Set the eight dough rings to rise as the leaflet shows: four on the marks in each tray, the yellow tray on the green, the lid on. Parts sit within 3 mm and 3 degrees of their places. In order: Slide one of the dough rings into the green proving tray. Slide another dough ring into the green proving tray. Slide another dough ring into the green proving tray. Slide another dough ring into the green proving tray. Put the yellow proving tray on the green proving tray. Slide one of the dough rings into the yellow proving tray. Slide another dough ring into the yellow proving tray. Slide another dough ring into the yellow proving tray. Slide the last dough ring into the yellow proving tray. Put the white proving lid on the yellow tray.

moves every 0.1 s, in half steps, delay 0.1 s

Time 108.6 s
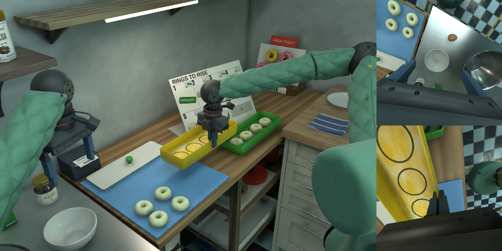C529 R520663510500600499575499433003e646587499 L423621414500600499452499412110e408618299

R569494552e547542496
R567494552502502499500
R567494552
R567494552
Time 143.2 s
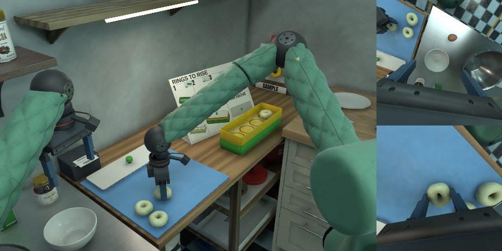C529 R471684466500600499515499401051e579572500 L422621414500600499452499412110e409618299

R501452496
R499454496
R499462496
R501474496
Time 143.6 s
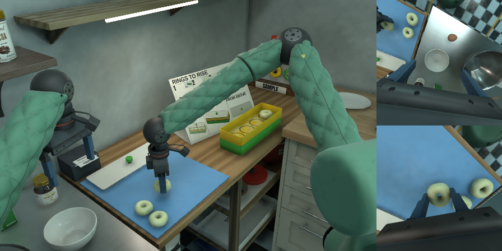C529 R471675466500600499515499401051e583569498 L423621414500600499452499412110e409618299

hold
hold
hold
hold
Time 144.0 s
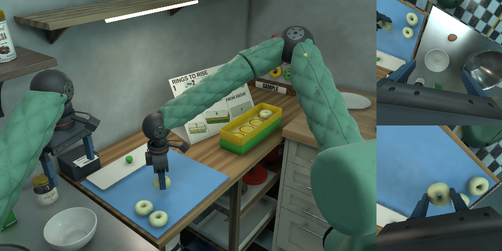C529 R471673466500600499515499401051e583569498 L422621414500600499452499412110e409618299

hold
R502494501
R504492507
R507490519502500501500
R510490530e501498498
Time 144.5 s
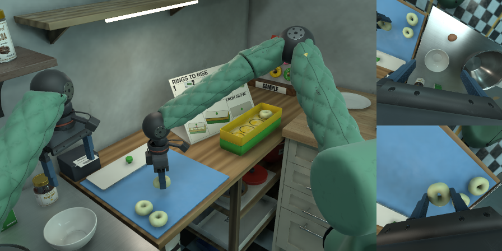C529 R472672467500600499515499401051e585569498 L422621414500600499452499412110e409618299

R514486541504502501500e505494495
R517482550504502499500e511492497
R523478560506502500500e517494498
R528476570e524492496
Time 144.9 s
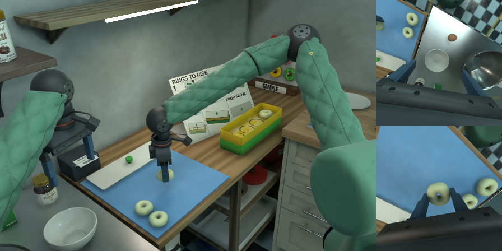C529 R474670477500600501514501401051e590567497 L423621414500600499452499412110e409618299

R534474578506500500500e528492495
R541470586506502500500e533490495
R548468590507502498500e535490495
R554468596e539492494
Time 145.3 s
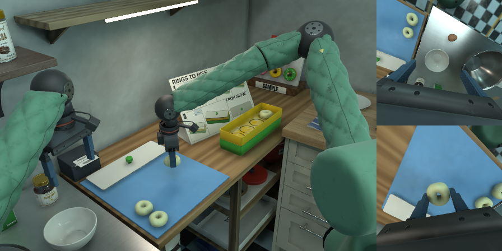C529 R482665494500600505513505401051e601564496 L423621414500600499452499412110e409618299

R560468598504502499500e541494493
R568468600504502499500e546494492
R576468602505502497500e548496492
R582470600505502497500e545500494
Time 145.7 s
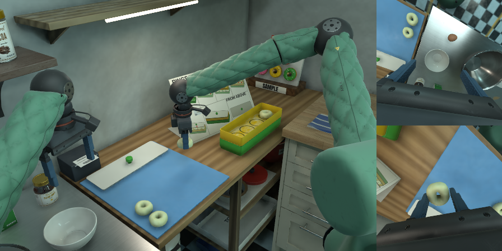C529 R494660515501600507512507401051e615563494 L423621414500600499452499412110e409618299

R587472599e548502492
R592474594e548504492
R597478591501502498500e547508494
R599482585e547512496
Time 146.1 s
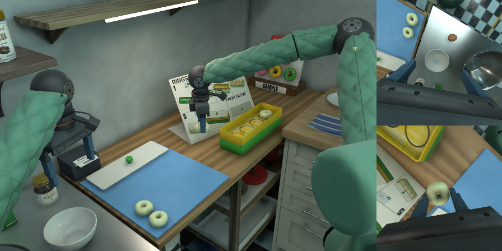C529 R512655535501600508512508401051e629564492 L423621414500600499452499412110e409618299

R600486582e545514496
R601490576498500499500e542516497
R602496568e540520499
R597500560496498499500e535522499
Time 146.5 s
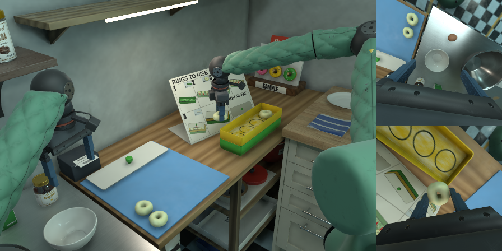C529 R533654552501600507511506401051e642567489 L423621414500600499452499412110e408618299

R593502553e533524501
R587504547498498499500e528524504
R580508541496498499500e526526505
R575510535496498499500e521526506
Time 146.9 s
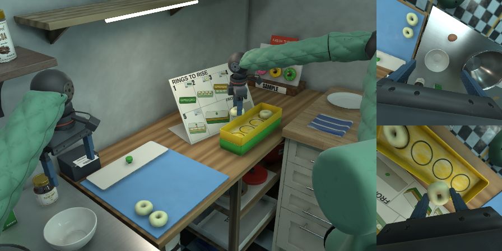C529 R549655562501600505512504401051e650570488 L423621414500600499452499412110e408618299

R569512529496498499500e519526507
R561510525498498501500e516526509
R552510521498498501500
R542508514498498499500
